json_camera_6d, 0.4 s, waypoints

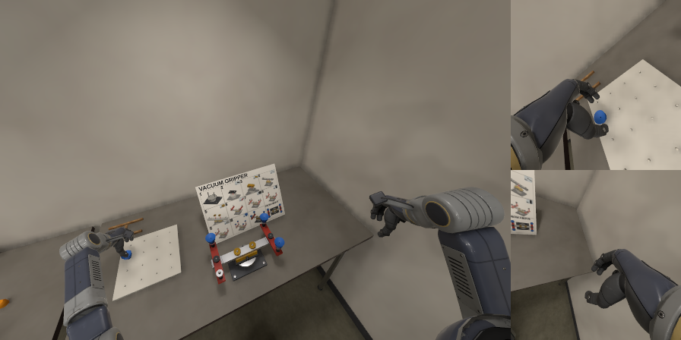R 366 161 503, 0 79 61, 33 -58 75, 44, tips 15 18 124, 24 76 125, 6 76 125, -10 40 66, -22 39 59. L -539 322 716, 0 79 61, 37 57 -74, 56, tips 15 -11 125, 24 -82 125, 6 -83 125, -10 -40 66, -21 -40 59. Base. Camera 802, 0 -79 -61
{"right": {"position": [0.366, 0.161, 0.503], "rotation": [-0.945, -0.202, 0.259, 0.328, -0.580, 0.746], "gripper": 0.044, "thumb": [0.015, 0.018, 0.124], "index": [0.024, 0.076, 0.125], "middle": [0.006, 0.076, 0.125], "ring": [-0.010, 0.040, 0.066], "little": [-0.022, 0.039, 0.059]}, "left": {"position": [-0.539, 0.322, 0.716], "rotation": [0.928, -0.230, 0.292, 0.371, 0.567, -0.735], "gripper": 0.056, "thumb": [0.015, -0.011, 0.125], "index": [0.024, -0.082, 0.125], "middle": [0.006, -0.083, 0.125], "ring": [-0.010, -0.040, 0.066], "little": [-0.021, -0.040, 0.059]}, "base": [0.000, 0.000, 0.000]}

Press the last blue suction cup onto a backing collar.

{"right": {"position": [0.366, 0.161, 0.502], "rotation": [-0.945, -0.202, 0.259, 0.328, -0.580, 0.746], "gripper": 0.044, "thumb": [0.015, 0.018, 0.124], "index": [0.024, 0.076, 0.125], "middle": [0.006, 0.077, 0.125], "ring": [-0.010, 0.040, 0.066], "little": [-0.021, 0.039, 0.059]}, "left": {"position": [-0.576, 0.356, 0.742], "rotation": [0.917, -0.242, 0.318, 0.400, 0.562, -0.724], "gripper": 0.057, "thumb": [0.015, -0.011, 0.125], "index": [0.024, -0.083, 0.125], "middle": [0.006, -0.083, 0.126], "ring": [-0.010, -0.040, 0.065], "little": [-0.021, -0.040, 0.059]}, "base": [0.000, 0.000, 0.000]}
